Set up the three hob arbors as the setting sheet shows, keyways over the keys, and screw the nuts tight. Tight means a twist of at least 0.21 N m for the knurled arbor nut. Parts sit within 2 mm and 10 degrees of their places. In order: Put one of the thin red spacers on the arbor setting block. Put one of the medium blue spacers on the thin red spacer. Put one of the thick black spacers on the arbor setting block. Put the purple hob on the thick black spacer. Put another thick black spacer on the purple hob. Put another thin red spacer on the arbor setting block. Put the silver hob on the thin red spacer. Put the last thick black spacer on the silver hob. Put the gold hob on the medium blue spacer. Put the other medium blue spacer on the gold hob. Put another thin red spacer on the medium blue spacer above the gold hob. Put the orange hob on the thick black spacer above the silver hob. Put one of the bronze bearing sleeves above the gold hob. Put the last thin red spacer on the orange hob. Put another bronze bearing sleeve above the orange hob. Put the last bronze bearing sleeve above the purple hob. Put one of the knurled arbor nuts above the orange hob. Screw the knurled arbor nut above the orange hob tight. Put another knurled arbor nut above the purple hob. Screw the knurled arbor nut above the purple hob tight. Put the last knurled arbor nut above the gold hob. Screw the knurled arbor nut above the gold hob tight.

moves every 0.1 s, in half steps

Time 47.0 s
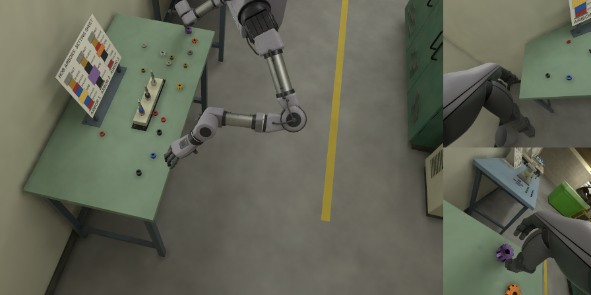C560 R462900698500600500526500597054t514512624i524581625m505581625r489540566l473538559e527812670 L469842441500600500596500528096t515512623i526395624m505394625r484394622l460398603e574788452

hold
hold
hold
R500508500
R500520500500498500500t501503500i500498500m500498500
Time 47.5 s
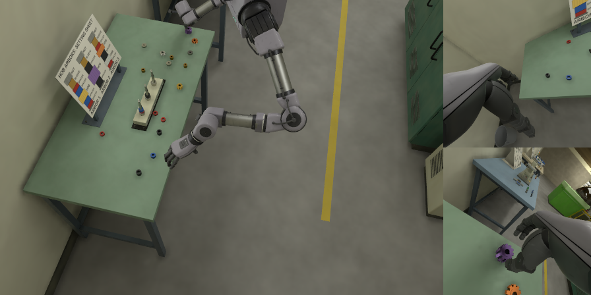C560 R462901698500600500526500597054t514512624i524581625m505581625r489540566l473538559e527812669 L469842441500600500596500528096t515512623i526395624m505394625r484394622l460398603e574788452

R498540499500494500500t501506500i500495500m500495500
R499554497500492500500
R499546497t500505500i500495500m500495500
R501530498t500504500i500495500m500495500
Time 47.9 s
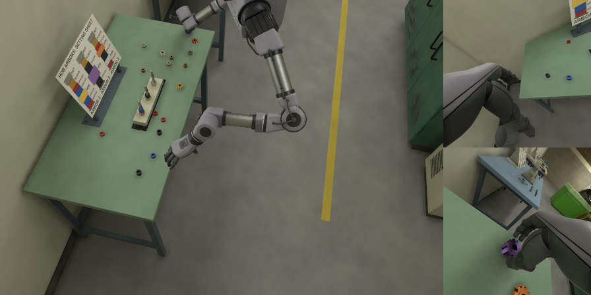C560 R462910698501600500522500598044t515517624i523576625m505576625r489540566l473538559e524816663 L469842441500600500596500528096t515512623i526395624m505394625r484394622l460398603e574788452

R499512502i500495500m500495500
Rt500503500i500495500m500495500
R500500500t500499500i500495500m500495500
Ri500495500m500495500
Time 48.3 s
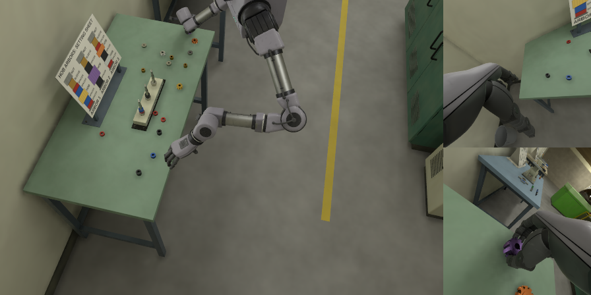C560 R462911698500600500522500598037t515518624i523570625m505570626r489540566l473538559e523817662 L469842441500600500596500528096t515512623i526395624m505394625r484394622l460398603e574788452

Rt500503500i500499500m500499500
Rt501511498i500498499m500498498r500501499l500500499
Rt501519497i500495499m500496498r500500497l500500497
Rt501519496i499493498m500493497
Ri499491498m500491498r500500497
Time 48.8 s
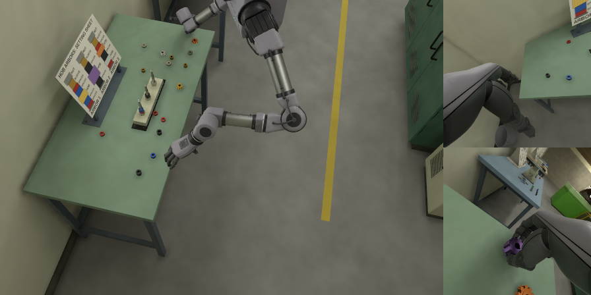C560 R462912698500600500522500598034t515522624i523571625m505570625r489540564l473538557e523817662 L469842441500600500596500528096t515512623i526395624m505394625r484394622l460398603e574788452

R500490500i499490498r500500497l500500498
R500476500l500500498
R500444500m500491497r500500497l500500498
R501414496500502500500t502517496r500501497l500501498
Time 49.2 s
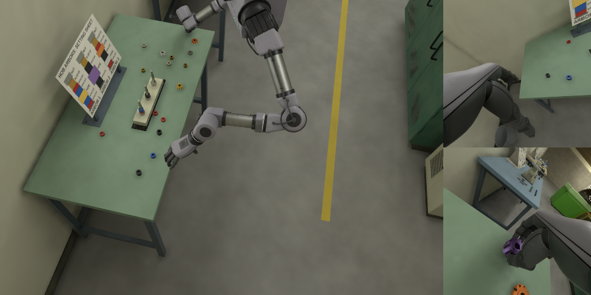C560 R462906697500600500522500598034t515521624i523570625m505570625r489540560l473538555e526815666 L469842441500600500596500528096t515512623i526395624m505394625r484394622l460398603e574788452

R504394487500506500500
R508388475500512500500r500501498l500501498
R510386470500514500500
R512388468498514499500r500501498l500501498
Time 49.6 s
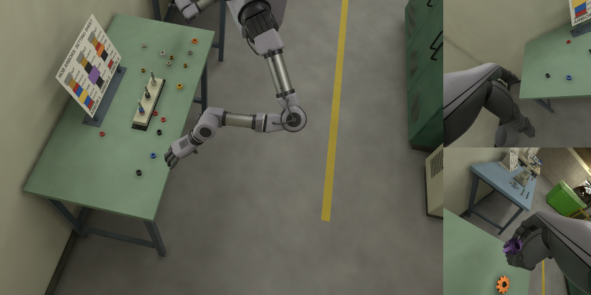C560 R463884693500600501529499596033t515521624i523570625m505570625r488541558l473539553e532804678 L469842441500600500596500528096t515512623i526395624m505394625r484394622l460398603e574788452

R512392470498514499500
R509402471499514497500
R505432478499510497500
R502458486
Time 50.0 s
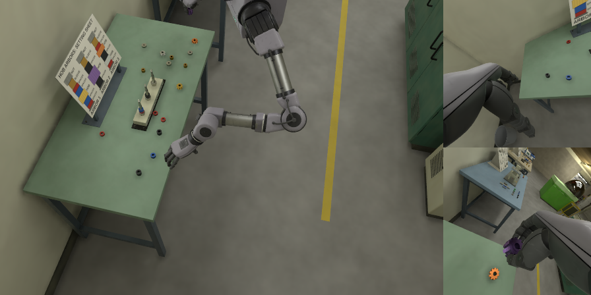C560 R465864687500600500537500593033t515521624i523570625m505570625r488542556l472540551e528791692 L469842441500600500596500528096t515512623i526395624m505394625r484394622l460398603e574788452

R504482495
R500494500500502500500
hold
hold
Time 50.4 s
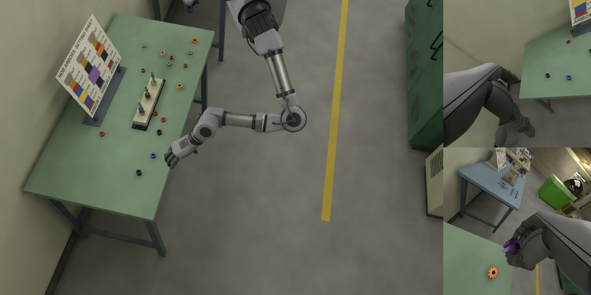C560 R466862687500600500538500592033t515521624i523570625m505570625r488542556l472540551e527788694 L469842441500600500596500528096t515512623i526395624m505394625r484394622l460398603e574788452

B501501501
R500498500 B504506507
B509514517
B516525530
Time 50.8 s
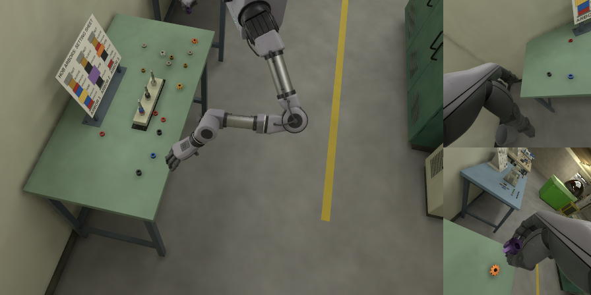C560 R463862683500600500536500593033t515521624i523570625m505570625r488542556l472540551e523787691 L471842437500600500595500530096t515512623i526395624m505394625r484394622l460398603e576788450

B522535543
B527543552
B531550560
B533555566
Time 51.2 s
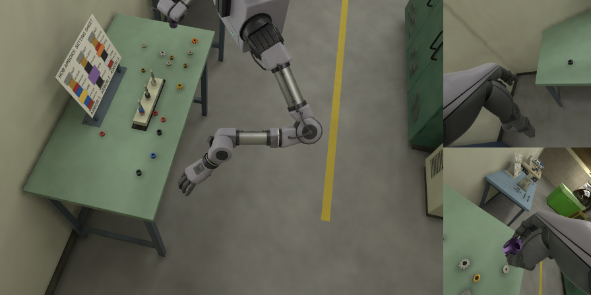C560 R442862651500600500523500597033t515521624i523570625m505570625r488542556l472540551e501788669 L486842409500600500590500543096t515512623i526395624m505394625r484394622l460398603e588788437

B534557569
B535557569
B534556567
B531552563
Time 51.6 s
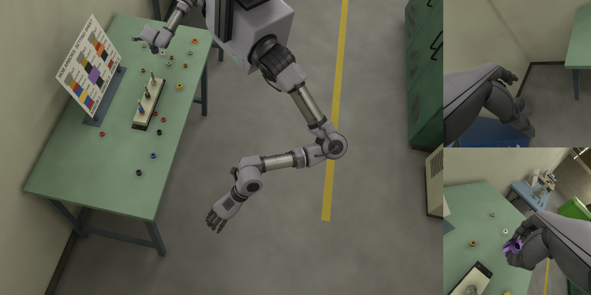C560 R422862603500600500503500600033t515521624i523570625m505570625r488542556l472540551e477788632 L513841374500600500580500560096t515512623i526395624m505394625r484394622l460398603e608788423

B528547558
B524539548
B519529536
B513519524
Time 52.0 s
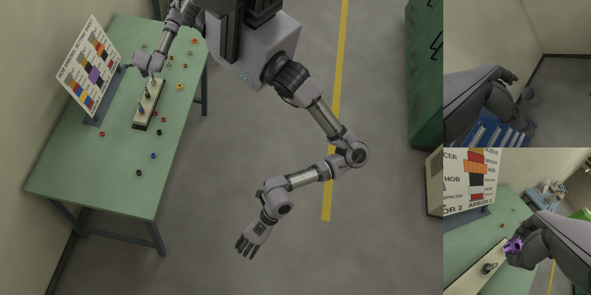C560 R414862567500600500488500599033t515521624i523570625m505570625r488542556l472540551e464788603 L537841354500600500570500571096t515512623i526395624m505394625r484394622l460398603e624788415

B506509511
B503504503
B505503499
B506503499
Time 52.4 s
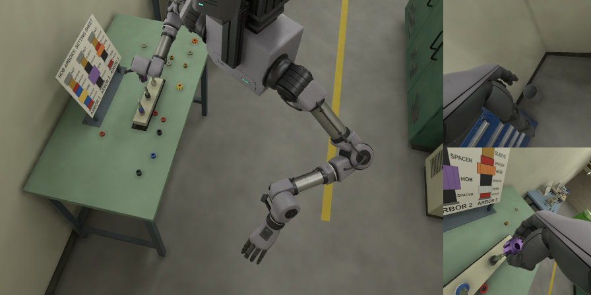C560 R413862561500600500486500599033t515521624i523570625m505570625r488542556l472540551e462788598 L541842351500600500569500573096t515512623i526395624m505394625r484394622l460398603e626788413

hold
hold
hold
hold
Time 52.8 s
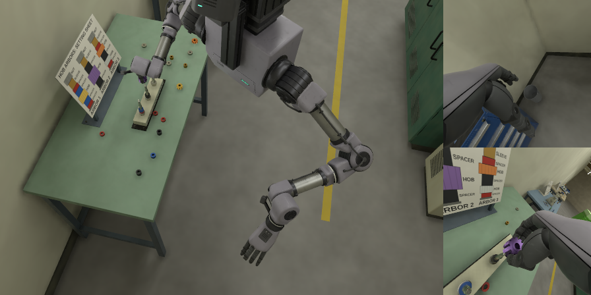C560 R413862560500600500486500599033t515521624i523570625m505570625r488542556l472540551e462788598 L540842349500600500569500573096t515512623i526395624m505394625r484394622l460398603e626788412

R503510505
R508520509
R508518507
hold
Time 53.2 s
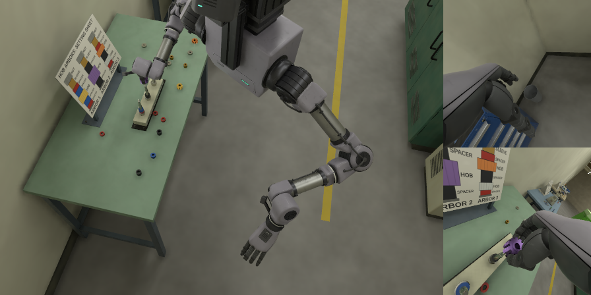C560 R414865561500600500486500599033t515521624i523570625m505570625r488542556l472540551e465790597 L540842349500600500569500573096t515512623i526395624m505394625r484394622l460398603e626788412

hold
hold
hold
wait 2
R497498501
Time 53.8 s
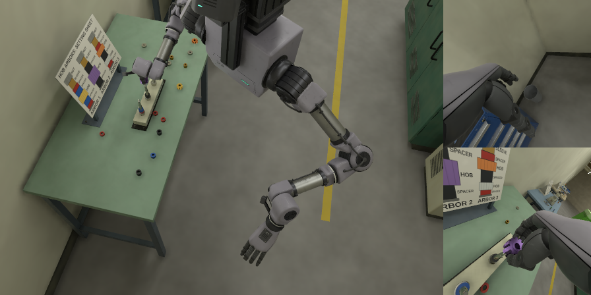C560 R414865561500600500486500599033t515521624i523570625m505570625r488542556l472540551e466790597 L540842349500600500569500573096t515512623i526395624m505394625r484394622l460398603e626788412

hold
hold
hold
R500506500500502500500
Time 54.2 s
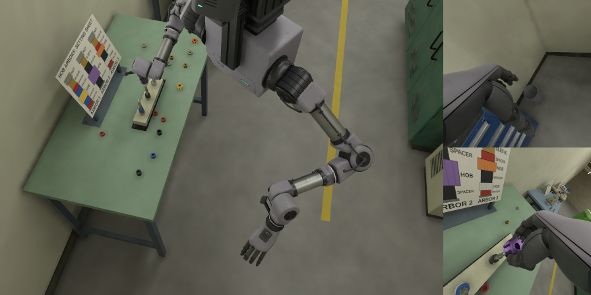C560 R414865561500600500486500599033t515521624i523570625m505570625r488542556l472540551e465790597 L540842349500600500569500573096t515512623i526395624m505394625r484394622l460398603e626788412

R500512500
R500514500500502500500
R498512499500502500500
R497516501
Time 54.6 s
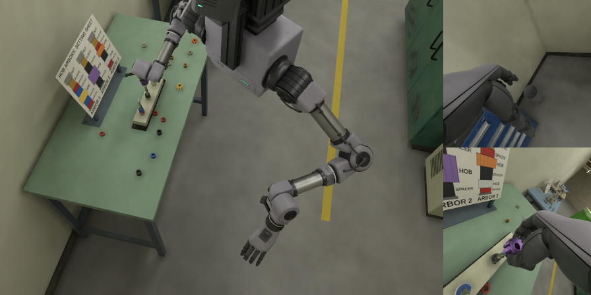C560 R414868562500600500488500599033t515521624i523570625m505570625r488542556l472540551e468794595 L540842349500600500569500573096t515512623i526395624m505394625r484394622l460398603e626788412

R500520500
R500520500
R500520500
R500524500
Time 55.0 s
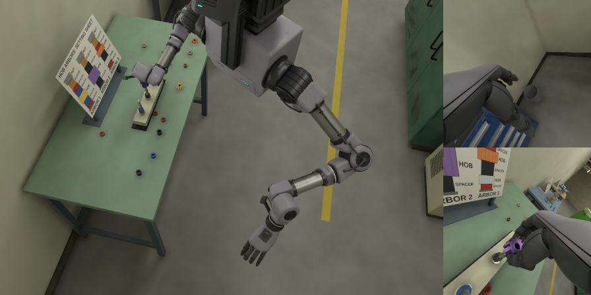C560 R414873562500600500488500599033t515521624i523570625m505570625r488542556l472540551e471798591 L540842349500600500569500573096t515512623i526395624m505394625r484394622l460398603e626788412

R500530500
R500532500
R500532500
R500530500
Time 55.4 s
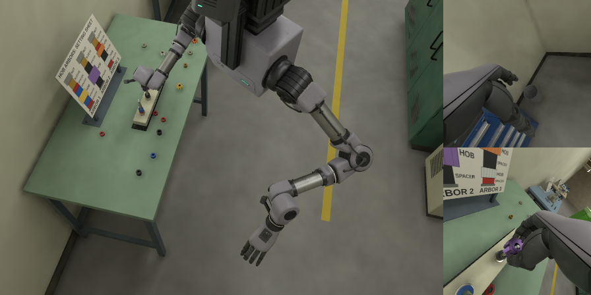C560 R414880562500600500488500599033t515521624i523570625m505569625r488542556l472540551e475804587 L540842349500600500569500573096t515512623i526395624m505394625r484394622l460398603e626788412

R500532500
R500532500
R500532500
R498530499
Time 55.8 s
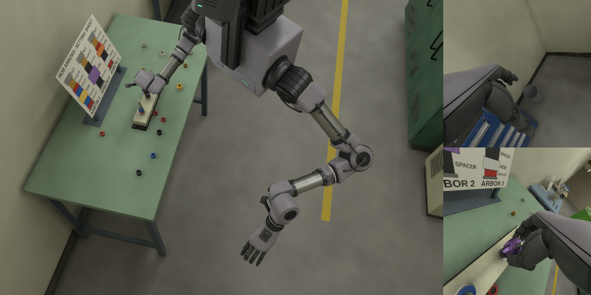C560 R414887561500600500488500599033t515521624i523570625m505569625r488542556l472540551e478808582 L540842349500600500569500573096t515512623i526395624m505394625r484394622l460398603e626788412

R498526499
R497520501
R497512501
hold
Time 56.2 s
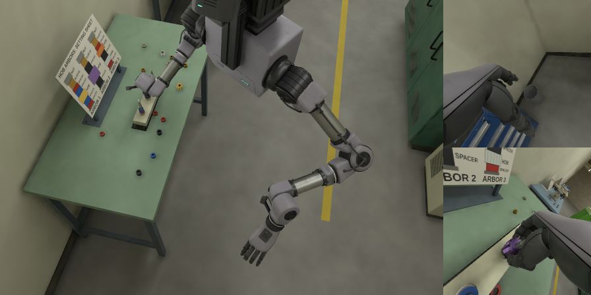C560 R414891562500600500488500599034t515521624i523570625m505569625r488542556l472540551e479811579 L540842349500600500569500573096t515512623i526395624m505394625r484394622l460398603e626788412

hold
R500500500t501513497i500493498m500494498r500501500
Rt500505499i500498499m500498499
Rt500499500i500501500m500501500r500499500
R498498499r500499500
R500490500t500499500i500501500m500501500
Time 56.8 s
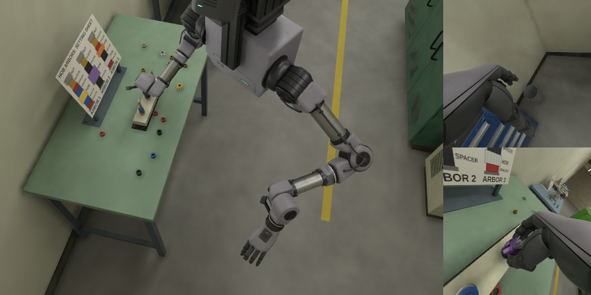C560 R414890561500600500488500599037t514519624i523571625m505571625r488542556l472540551e479810579 L540842349500600500569500573096t515512623i526395624m505394625r484394622l460398603e626788412

R500476500i500501500m500501500
R499446502t500497500i500503500m500503500
R497420501500496500500t501499500i500502500m500502500
R497404501500482500500t501500500i500502500m500502500r500499504l500499503
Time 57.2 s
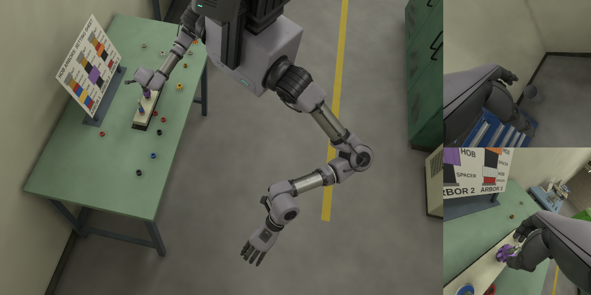C560 R413878562499600500486500599041t515517624i523574625m505573625r488542556l472540551e476805586 L540842349500600500569500573096t515512623i526395624m505394625r484394622l460398603e626788412

R501410496501464498500t501502500r500499505l500499504
R500434479501442498500t500502500r500500507l500499504
R500464456499426497500r500499506l500499505
R502486423498420499500
